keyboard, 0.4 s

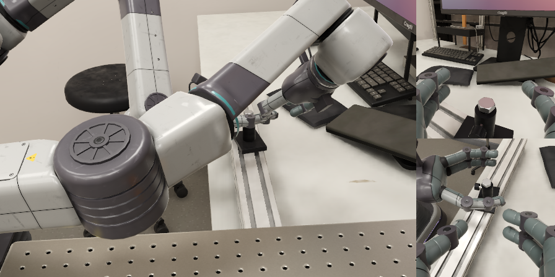R 108 433 866, -35 70 62, 87 0 49, 41, tips 0 -30 145, 12 28 146, -12 28 146. L 65 474 969, 85 9 52, 52 0 -85, 87, tips 0 53 149, 12 -50 151, -12 -52 151. Camera 615, -2 49 87, 100 4 0

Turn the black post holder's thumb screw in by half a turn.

L> z39 thumb 0 5 -1 index 0 -4 -1 middle 0 -4 -1
